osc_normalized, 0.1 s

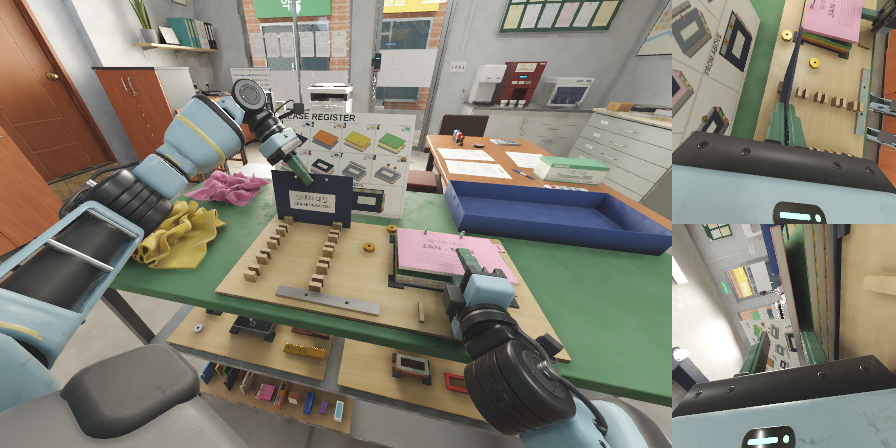R 604 8 73, 93 34 -11, -11 -4 -99, 42. L 634 382 150, 19 -59 -79, -94 -35 4, 2. Base. Head 32 35. Camera 227 47 378, 70 43 -57, 53 -85 0

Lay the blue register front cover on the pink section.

[-0.045, -0.014, 0.006, 0.000, 0.000, 0.000, 0.24, -0.004, -0.024, 0.092, -0.020, 0.025, 0.011, 1.00, 0.000, 0.000, 0.000, 0.000, 0.000]
